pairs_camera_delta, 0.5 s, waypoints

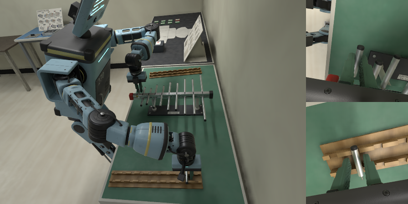R 144 314 837, 13 77 62, -99 4 15, 24. L -84 -73 1233, 13 78 61, 98 -3 -18, 10. Base. Camera 808, -12 -78 -61

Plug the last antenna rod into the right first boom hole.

R: position x=+0 y=+4 z=+3 rotation rx=+0.0 ry=+0.3 rz=+0.4 grip=-24 | L: position x=-1 y=+13 z=-4 rotation rx=-0.2 ry=-0.5 rz=-0.5 grip=-10 | base forward=+0 left=+0 turn_left=+0.0
